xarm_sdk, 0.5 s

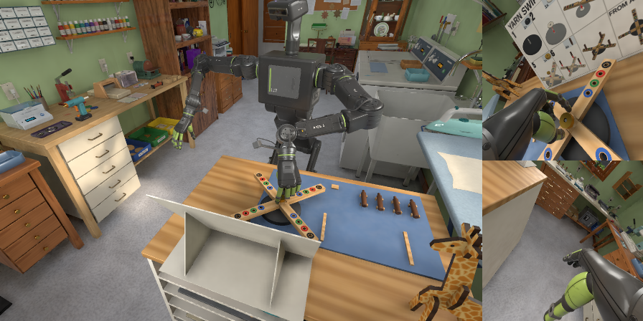R 396 -414 863, 0 0 -100, 100 0 0, 96, tips 15 -12 123, 21 106 124, 4 106 125, -13 107 122, -28 104 102. L 585 229 913, 0 0 -100, -85 -53 0, 10, tips -3 -29 124, 33 -65 125, 7 -44 70, -10 -40 62, -22 -41 56. Base. Camera 1193 464 1503, -69 -46 -56, -54 84 -3
right.set_servo_cartesian([396.2, -413.9, 862.8, -180.0, 0.0, 90.0])
right.set_gripper_position(850)
right.move_thumb(14.9, -12.1, 123.1)
right.move_index(21.1, 105.7, 124.2)
right.move_middle(3.9, 106.3, 125.3)
right.move_ring(-12.5, 106.7, 121.6)
right.move_little(-28.1, 104.4, 102.2)
left.set_servo_cartesian([584.6, 229.4, 912.7, 179.8, -0.1, -58.1])
left.set_gripper_position(91)
left.move_thumb(-2.5, -29.3, 124.0)
left.move_index(32.5, -65.2, 125.1)
left.move_middle(6.9, -44.0, 69.6)
left.move_ring(-9.8, -40.5, 62.0)
left.move_little(-21.9, -40.8, 56.1)
base.move(0.0, 0.0, 0.0)

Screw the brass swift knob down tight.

right.set_servo_cartesian([395.6, -415.4, 862.2, -179.9, -0.1, 89.9])
right.move_thumb(14.9, -12.0, 123.1)
left.set_servo_cartesian([584.2, 227.8, 913.9, 179.9, 0.0, -58.2])
left.set_gripper_position(86)
left.move_thumb(17.5, -31.5, 123.2)
left.move_index(15.9, -62.9, 124.3)
left.move_middle(6.8, -44.0, 69.7)
left.move_little(-21.7, -40.8, 56.2)
base.move(0.0, -0.1, 0.0)
